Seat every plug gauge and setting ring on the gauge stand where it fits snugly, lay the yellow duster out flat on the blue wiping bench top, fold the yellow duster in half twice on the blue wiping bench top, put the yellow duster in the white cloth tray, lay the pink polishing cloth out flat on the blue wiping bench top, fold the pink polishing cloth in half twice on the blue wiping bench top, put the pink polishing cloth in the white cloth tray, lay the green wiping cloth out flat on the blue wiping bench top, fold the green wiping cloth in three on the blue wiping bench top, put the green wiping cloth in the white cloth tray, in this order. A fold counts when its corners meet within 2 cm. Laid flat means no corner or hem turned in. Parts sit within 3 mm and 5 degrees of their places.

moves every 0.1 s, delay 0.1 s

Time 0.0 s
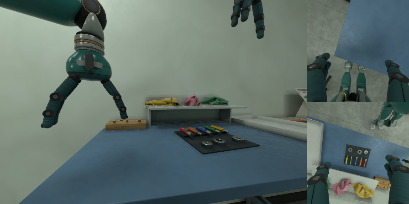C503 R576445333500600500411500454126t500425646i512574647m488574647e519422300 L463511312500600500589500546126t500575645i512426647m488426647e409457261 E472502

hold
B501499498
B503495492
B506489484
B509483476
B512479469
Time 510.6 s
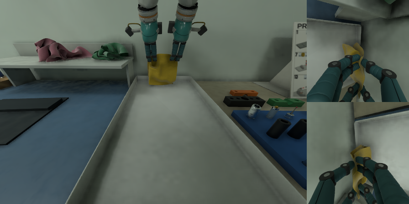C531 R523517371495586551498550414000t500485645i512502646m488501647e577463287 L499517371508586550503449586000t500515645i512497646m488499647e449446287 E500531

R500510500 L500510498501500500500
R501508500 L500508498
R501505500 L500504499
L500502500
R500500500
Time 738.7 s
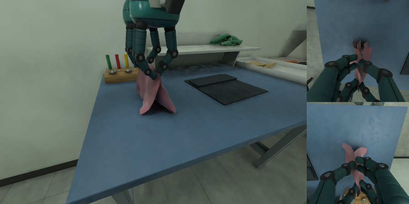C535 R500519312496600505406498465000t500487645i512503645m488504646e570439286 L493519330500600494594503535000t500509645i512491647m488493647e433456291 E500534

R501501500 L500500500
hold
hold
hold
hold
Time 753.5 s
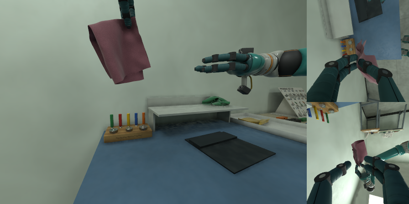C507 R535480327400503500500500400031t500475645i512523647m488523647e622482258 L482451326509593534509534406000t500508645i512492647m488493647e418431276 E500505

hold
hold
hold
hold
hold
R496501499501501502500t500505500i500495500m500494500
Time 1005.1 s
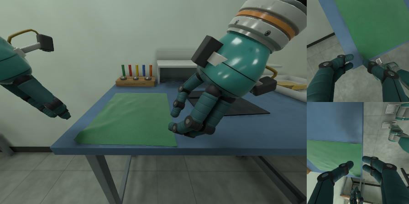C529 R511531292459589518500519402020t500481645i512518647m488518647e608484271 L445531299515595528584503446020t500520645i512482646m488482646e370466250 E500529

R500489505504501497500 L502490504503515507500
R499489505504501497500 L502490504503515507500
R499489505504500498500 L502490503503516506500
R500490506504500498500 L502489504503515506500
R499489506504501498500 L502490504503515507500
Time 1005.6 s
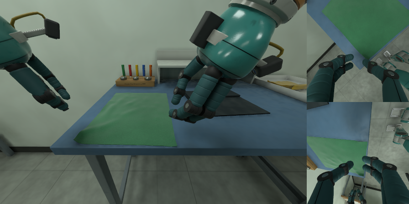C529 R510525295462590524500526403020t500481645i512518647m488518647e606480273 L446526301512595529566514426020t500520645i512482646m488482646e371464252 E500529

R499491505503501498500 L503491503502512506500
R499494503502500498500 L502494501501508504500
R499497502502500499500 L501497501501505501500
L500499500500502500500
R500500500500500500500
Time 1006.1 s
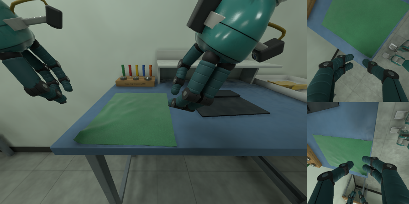C529 R510521297465589529500531405020t500481645i512518647m488518647e604478275 L447522302510595530549522415020t500520645i512482646m488482646e373463254 E500529

hold
Li500501500m500501500
L501501500500502501500t500496500i500505500m500504500
L501502500500504501500e501497501
L501504499499509502500i500505500m500504500
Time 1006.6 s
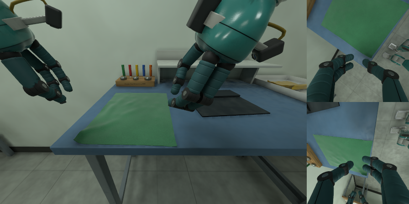C529 R510521297465589529500531405020t500481645i512518647m488518647e604478275 L447522302510595530547522414017t500518645i512484647m488484646e373462255 E500529

L501506498499513503500t500496500i500505500m500504500
L502508498498516504500t500496500i500505500m500504500
L502508498498517504500i500505500m500504500
L502508498498517504500t500496500i500505500m500504500
L502508498498517504500t500496500i500505500m500504500
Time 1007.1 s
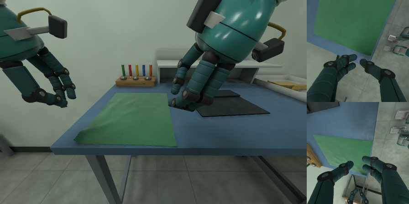C529 R510521297465589529500531405020t500481645i512518647m488518647e604478275 L448526301511596524522521405005t500512645i512491647m488489646e374463256 E500529

L503508498498517504500i500504500m500505500
L503508497498517504500t500496500m500505500
L503509497498517504500t500496501
L503509497499517504500t500499499i500502499m500501499
L503509497499517504500t500494497i500506498m500505498
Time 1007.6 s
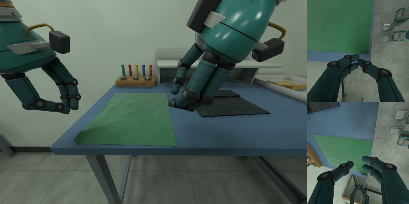C529 R510521297465589529500531405020t500481645i512518647m488518647e604478275 L450530299511598517492518402000t500507645i512496647m488495647e376465258 E500529

L503509497498517505500t500488494i500510495m500509496
L503509498498517505500t500486493i500511494m500511495
L504508498498517504500t500488494i500510495
L503508498498517504500m500509496e506500506
L502509498498517504500
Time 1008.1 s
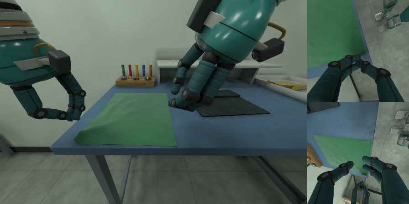C529 R510521297465589529500531405020t500481645i512518647m488518647e604478275 L451534298507599511460513409000t500504644i512498645m488498645e379468262 E500529

L502509498499517504500
L502510497498517504500
L502510498499514503500
L502512499499510502500
L502515499499506502500
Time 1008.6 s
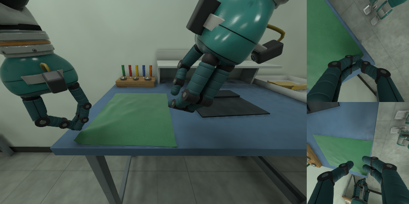C529 R510522297465589529500531405020t500481645i512518647m488518647e604478275 L452541296503600507433507427000t500504644i512498645m488498645e382471266 E500529

L501516500500502501500
L501515500
L501512499
L500507499
L500503500i500511495
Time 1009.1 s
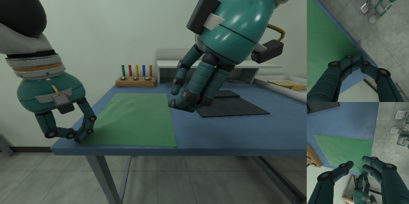C529 R510522297465589529500531405020t500481645i512518647m488518647e604478275 L453548296502600506430506429000t500504644i512498645m488498645e383474267 E500529

hold
hold
hold
L500495500
L499490500
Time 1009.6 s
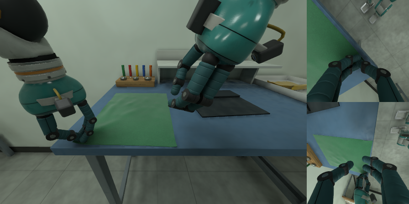C529 R510522297465589529500531405020t500481645i512518647m488518647e604478275 L453548296502600506430506429000t500504644i512499646m488498645e384475267 E500529

L499483500500502500500
L500479500501504501500
L501483502503509502500
L501490502504514503500i500509495
L501494503505516503500
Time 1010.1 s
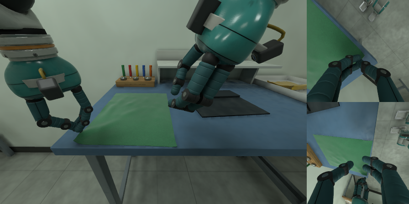C529 R510522297465589529500531405020t500481645i512518647m488518647e604478275 L453540297501600509423506436000t500504644i512499646m488498645e383470266 E500529

L501494503505516503500
L500494503505516503500
L499494503506517503500e499491499
L500493502506517503500i500509496
L501493502505516503500
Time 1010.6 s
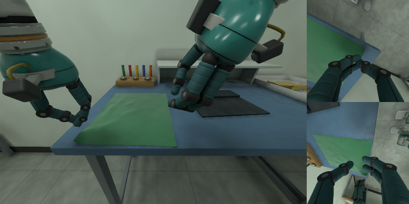C529 R510522297465589529500531405020t500481645i512518647m488518647e604478275 L453537299499598519407507463000t500504644i512499645m488498645e383467266 E500529

L501492502505516503500
L501493503505516503500
L501493502505516503500
L500493502505516503500
L500493502505517503500
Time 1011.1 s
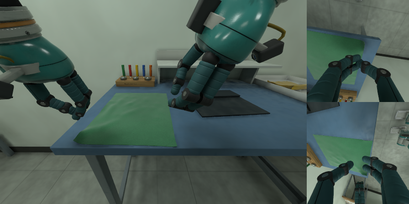C529 R510521297465589529500531405020t500481645i512518647m488518647e604478275 L453532300501596528400503493000t500504644i512499646m488498645e382464265 E500529

L500494503505517503500
L500493504506516503500
L500493503505516503500
L501493502505516503500
L500493502505516503500
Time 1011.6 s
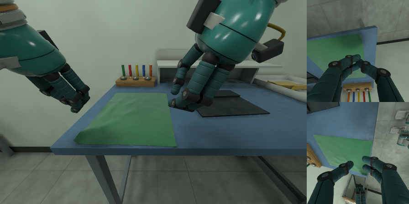C529 R510521297465589529500531405020t500481645i512518647m488518647e604478275 L454528302506593537404495527000t500504644i512499646m488498645e379461262 E500529

L500494501505516503500
L500494501505515503500
L501496501504511502500
L501497502502507501500
L500499501501504501500
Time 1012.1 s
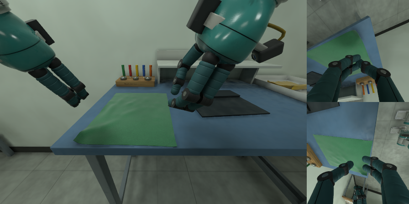C529 R510521297465589529500531405020t500481645i512518647m488518647e604478275 L454526303511590542413489548000t500504644i512499646m488498645e377459259 E500529

hold
L500500500
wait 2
B495505500
B487513500
B479521499
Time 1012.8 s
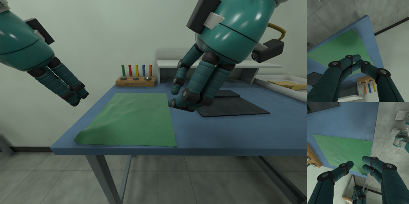C529 R510522297465589529500531405020t500481645i512518647m488518647e604478274 L454525303511590542414488549000t500504644i512499646m488498645e376459258 E500529

B473527499
B472529499
B474527499
B479522499
B486513499
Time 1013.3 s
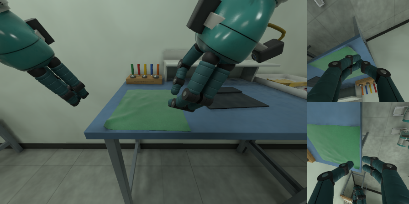C529 R509520294466589529500531405020t500481645i512518647m488518647e602477270 L453524300512590542414488549000t500504644i512499646m488498645e374458255 E500529

hold
hold
hold
hold
hold
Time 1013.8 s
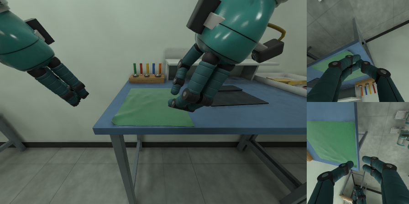C529 R512522297466589529500531405020t500481645i512518647m488518647e605478273 L456526303512590542414488550000t500504644i512499646m488498645e377459259 E500529

hold
hold
hold
hold
hold
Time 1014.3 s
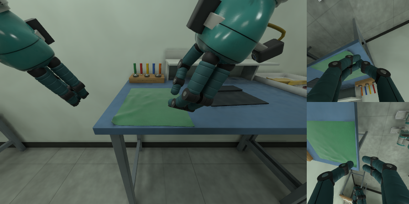C529 R512522297466589529500531405020t500481645i512518647m488518647e606478273 L456525303512590542414488550000t500504644i512499646m488498645e377459259 E500529

R501502500501500500500t500494500i500506500m500506500 L501501500501502501500t500491495i500507496m500507497
R502504501502501499500t500485500i500514500m500514500 L503503500502504503500t500505500i500493500m500493501
R504507501504501498500t500478500i500522500m500522500 L506506499504507506500t500527502i500473502m500476502
R504509500506502497500t500481500i500520500m500519500 L508507499506509508500t500534503i500467502m500462502
R506511499507502497500t500488500 L509509498506511509500t500533501i500466501m500468501
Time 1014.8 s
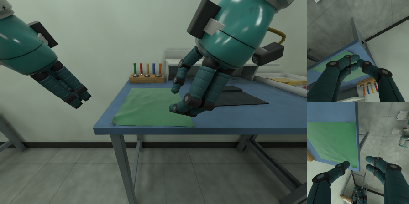C529 R513524297468589534499535406053t500464646i512534647m488534647e606479273 L457527303510589545419480555016t500518645i512485647m488485647e380461263 E500529

R506511499508502497500 L510510497506512509500m500478499
R507512500508502496500 L510510497507512509500m500490499
R506512500507502497500 L509509497507512509500i500495499
R506511500507502497500m500501500 L508509497507511509500
R506511500508502497500 L509509496507511509500
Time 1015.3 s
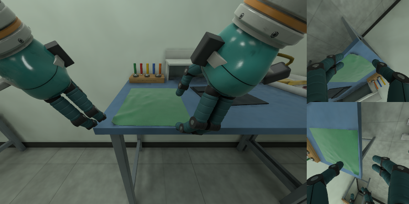C529 R516529297474585545498547412069t500456645i512543647m488542647e606483272 L462532302506584553436463567068t500543645i512458647m488458647e385465268 E500529

R506512500508502497500 L509509497506512509500
R506512500507502497500 L509510498506512509500
R506512500507502496500 L508510497507511510500
R505512499507502496500 L508509496507511510500
R506511499507502497500 L508508497507512509500
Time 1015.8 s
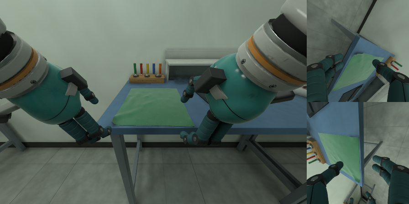C529 R519535298481579558498558419069t500456646i512543647m488543647e605488271 L466537300504578562459445572069t500544645i512457647m488457647e392471274 E500529

R506510500508502497500 L508509497506512509500
R507511500508502497500 L508510497506512509500
R507512500507502497500 L508509498507511509500
R507513500507502497500 L508510498507511509500
R507514501508502497500 L508511500507510508500
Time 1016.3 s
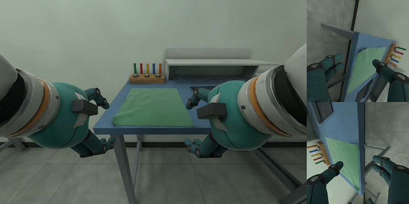C529 R523541298487572569499569428070t500456646i512543647m488543647e604495270 L471541299506571571486431571069t500544645i512457647m488457647e399475278 E500529

R505517504508501498500 L505515502507507506500
R502519506507501499500 L502519505507504503500
R499520508506500500500 L501521506506502501500
R498519509506500500500 L501520508505501500500e506514500
R500516512504500500500 L501515513504500500500
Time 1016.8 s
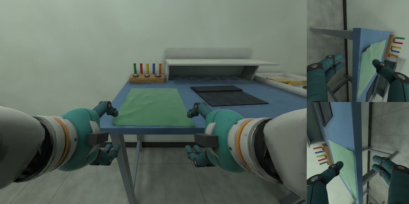C529 R525550300491562578500578438070t500456646i512543647m488543647e603503267 L473550301508562578500422562069t500544645i512457647m488457647e404483280 E500529

R501512516502500500500 L501511518
R501507518501500500500 L500506520501500500500
R500504518 L499504521
R501502515 L499503517
R501501511 L500502512
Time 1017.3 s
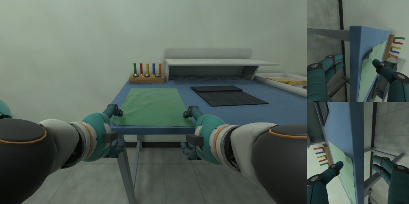C529 R525556309491559581500581441070t500456646i512543647m488543647e602504267 L473555310508559581500419559069t500544645i512457647m488457647e405484280 E500529

L500501506
R501500502
hold
R500500500
hold
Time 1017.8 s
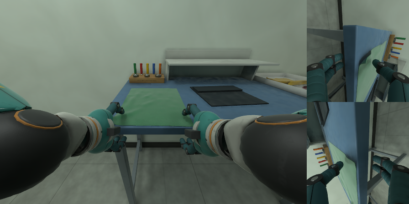C529 R525556312491559581500581441070t500456646i512543647m488543647e603503267 L473556313508559581500419559069t500544645i512457647m488457647e405484280 E500529

hold
L500499498
L500498496
L499497494
L498497493
L498498492
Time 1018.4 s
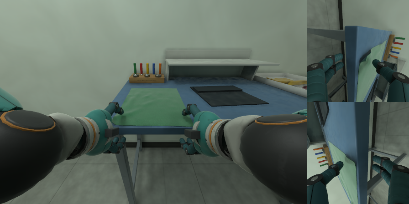C529 R525556312491559581500581441070t500456646i512543647m488543647e603503267 L473555311508559581500419559069t500544645i512457647m488457647e405484280 E500529

L499498491
L499498491
L498499491
L497502492
L496504494
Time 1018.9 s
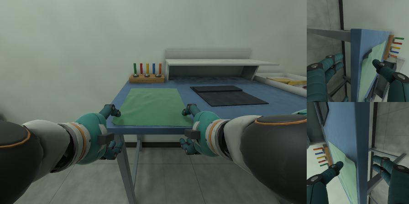C529 R525556312491559581500581441070t500456646i512543647m488543647e603503267 L472554306508559581500419559069t500544645i512457647m488457647e404484279 E500529

L496505495
L496506495
L497507496
L498508497
L498507498
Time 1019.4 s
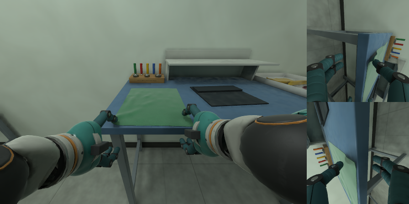C529 R525556312491559581500581441070t500456646i512543647m488543647e603503267 L470557304508559581500419559069t500544645i512457647m488457647e403487278 E500529

L499506498
L499504500
hold
L500501500
hold
hold
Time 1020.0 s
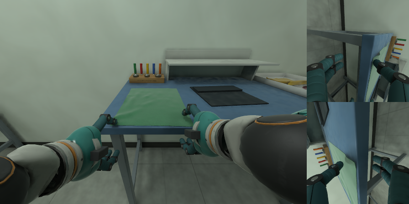C529 R525556312491559581500581441070t500456646i512543647m488543647e603503267 L470559303508558581500419559071t500546645i512457647m488457647e403489278 E500529

Lt500497500
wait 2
L500497500
L500493501t500496501e500492502
L500489502
L500488503t500499500
L501490505t500502500
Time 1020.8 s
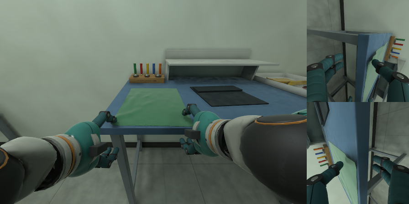C529 R525556312491559581500581441070t500456646i512543647m488543647e603503267 L470556304508559581500419559068t500542646i512457647m488457647e402486278 E500529

L504493509
L505497511
L506500511
L506500511
L505501511
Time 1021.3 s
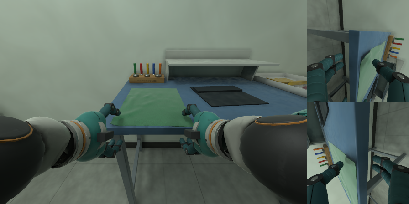C529 R525556312491559581500581441070t500456646i512543647m488543647e603503267 L472554309508559581500419559070t500544646i512457647m488457647e404483279 E500529

L504501510
L502501508
L501501504
hold
hold
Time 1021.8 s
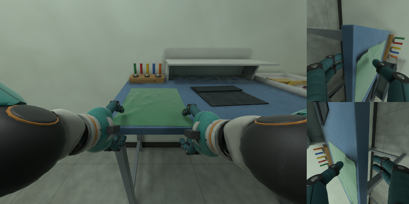C529 R525556312491559581500581441070t500456646i512543647m488543647e603503267 L473554313508559581500419559070t500544646i512457647m488457647e405483280 E500529

L500500500
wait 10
R500502500 L500503501
R499503500 L500506501
R499505499 L500508500
R499506499 L501509500
R500506500 L500509501
R500505500 L499508501
